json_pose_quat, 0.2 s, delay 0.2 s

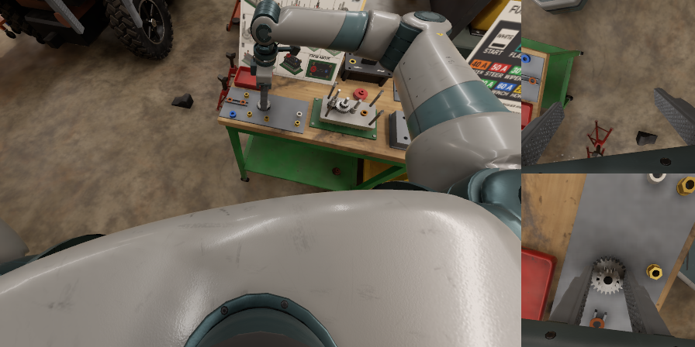R 603 -111 26, 0 0 -100, -97 24 0, 44. L 657 268 294, 0 0 -100, 0 100 0, 128. Head -10 69. Camera 111 -9 555, 35 -6 -93, -17 -98 0
{"right": {"position": [0.603, -0.111, 0.026], "rotation": [0.000, 0.615, -0.789, 0.000], "gripper": 0.044}, "left": {"position": [0.657, 0.268, 0.294], "rotation": [0.001, 0.000, -1.000, 0.000], "gripper": 0.128}, "head": [-0.176, 1.201]}

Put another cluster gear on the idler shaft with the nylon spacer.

{"right": {"rotation": [0.001, 0.615, -0.789, -0.001], "gripper": 0.000}, "left": {"rotation": [0.001, 0.000, -1.000, -0.001]}}
